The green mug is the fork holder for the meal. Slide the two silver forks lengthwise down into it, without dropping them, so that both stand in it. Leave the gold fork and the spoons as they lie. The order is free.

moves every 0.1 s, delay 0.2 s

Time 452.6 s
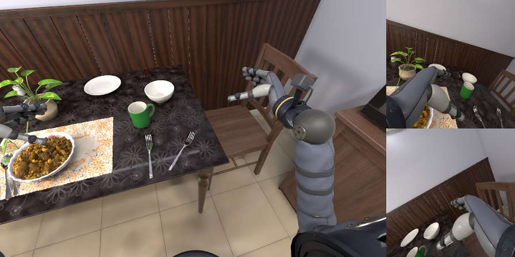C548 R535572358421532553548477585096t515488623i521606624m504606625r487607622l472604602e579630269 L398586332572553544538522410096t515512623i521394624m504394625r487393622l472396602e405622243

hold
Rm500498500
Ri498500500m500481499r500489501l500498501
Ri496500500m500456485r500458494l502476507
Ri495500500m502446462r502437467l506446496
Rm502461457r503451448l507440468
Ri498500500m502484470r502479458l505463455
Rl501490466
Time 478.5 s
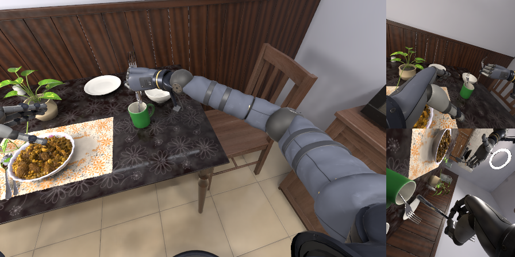C548 R447588392453521586412498453000t518536606i520552608m507544563r490543556l478542551e561583327 L398586332572553544538522410096t515512623i521394624m504394625r487393622l472396602e405622243

hold
hold
R501503502
R503507506500500501500
R505513509500500503500
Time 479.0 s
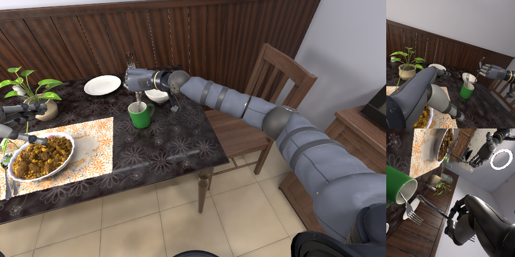C548 R446589394453520586412499453000t518536606i520552608m507544563r490543556l478542551e559583328 L398586332572553544538522410096t515512623i521394624m504394625r487393622l472396602e405622243

R506519509501500504500e499514495
R504524505
R501527499
R500526497
R501526496
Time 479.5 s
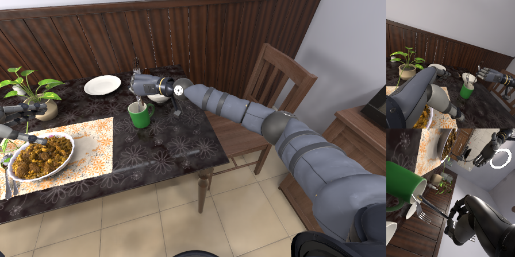C548 R448597397453518586412495453000t518536606i520552608m507544563r490543556l478542551e559587326 L398586332572553544538522410096t515512623i521394624m504394625r487393622l472396602e405622243

R501526497
R501526497
R500523497
R500518498
R500513499
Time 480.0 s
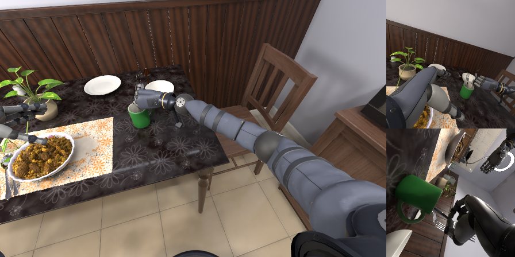C548 R448611396453517586412495453000t518536606i520552608m507544563r490543556l478542551e555600319 L398586332572553544538522410096t515512623i521394624m504394625r487393622l472396602e405622243

R500508499
R500503499
hold
hold
hold
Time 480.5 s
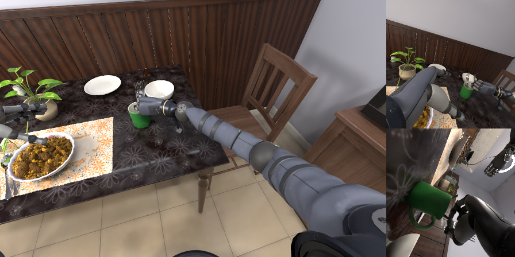C548 R448617395452517586412495453000t518536606i520552608m507544563r490543556l478542551e553605316 L398586332572553544538522410096t515512623i521394624m504394625r487393622l472396602e405622243

Rt500503498i500497498
Rt500501500i500499500
Rt500498500i500502500
Rt500497500i500503500
Rt500496500i500505500
Rt500491500i499511500m500499504r500499502l501498502
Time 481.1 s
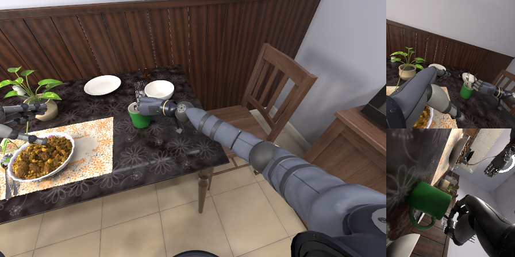C548 R448617395453517586412495453000t518535607i520552608m507544563r490543556l478542551e553605316 L398586332572553544538522410096t515512623i521394624m504394625r487393622l472396602e405622243

Rt499493500m500499507r500497504l500499502
Ri498506500m500499507r500498506l500498506
Rt499500500i499502500m499500506r500499504l500500504
Rt500502500l500500502
Rr500500502l500500502
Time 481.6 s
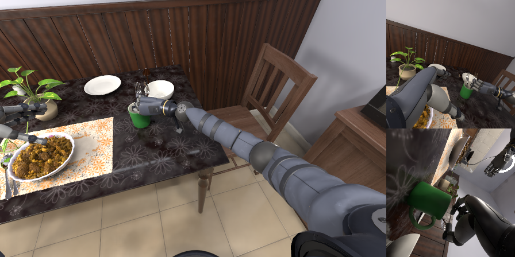C548 R448617395453517586412495453012t518526606i518564608m507543570r490540560l478540554e553605316 L398586332572553544538522410096t515512623i521394624m504394625r487393622l472396602e405622243

Rm500500501
Rt500501500r500500502
Rr500500502l501500501
Rl501499502
Rl500500501
Rl500500501
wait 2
R502498497
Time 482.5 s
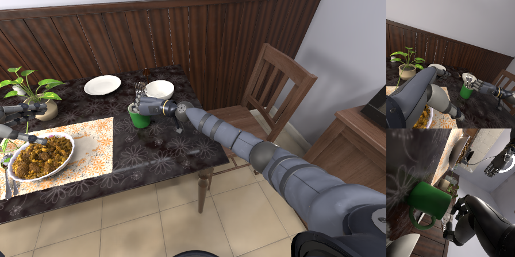C548 R448617395453517586412495453010t517529607i518565608m506543574r490540566l478540559e553605316 L398586332572553544538522410096t515512623i521394624m504394625r487393622l472396602e405622243

R504495494
R509491489e523486509
R513488485e532476514
R515488484e534470515
R515489484e526489503
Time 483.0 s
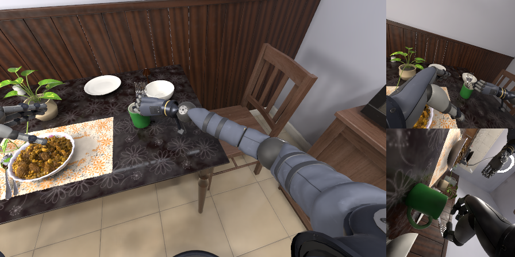C548 R451615392453517586412496453010t517529606i518565608m506543574r490540566l479540560e558602317 L398586332573553544538522410096t515512623i521394624m504394625r487393622l472396602e405622243

R516489486e519511489
R520489486
R528485487
R534484487
R537485489
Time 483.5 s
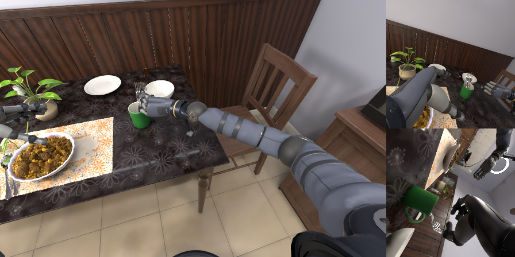C548 R460608384453517586412495453010t517529606i518565608m506543574r490540566l479540560e572600317 L398586332573553544538522410096t515512623i521394624m504394625r487393622l472396602e405622243

R532488492
R523492496
R513496498
hold
R501500500
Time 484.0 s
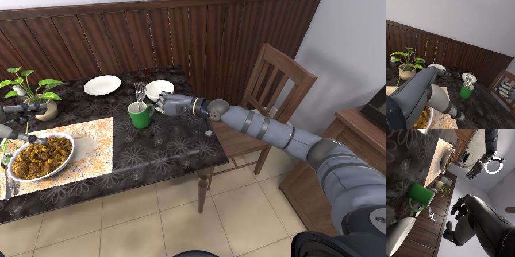C548 R476602379453517586412495453010t517529606i518565608m506543574r490540566l479540560e588597312 L398586332572553544538522410096t515512623i521394624m504394625r487393622l472396602e405622243

hold
hold
hold
hold
hold
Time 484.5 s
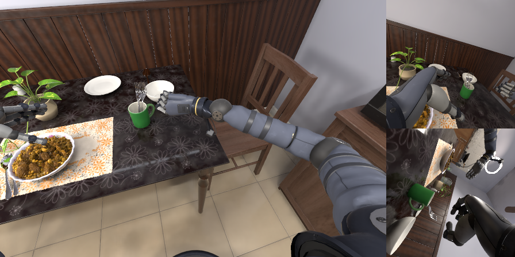C548 R477602379453517586412495453010t517529606i518565608m506543574r490540566l479540560e590596312 L398586332572553544538522410096t515512623i521394624m504394625r487393622l472396602e405622243

hold
hold
hold
hold
hold
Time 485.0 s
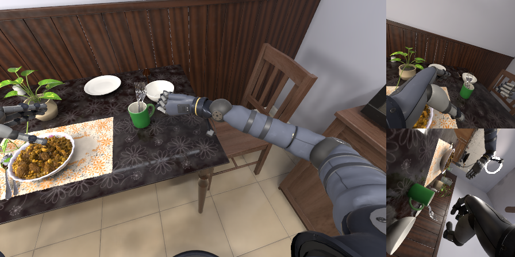C548 R477602379453517586412495453010t517529606i518565608m506543574r490540566l479540560e590596312 L398586332572553544538522410096t515512623i521394624m504394625r487393622l472396602e405622243

done
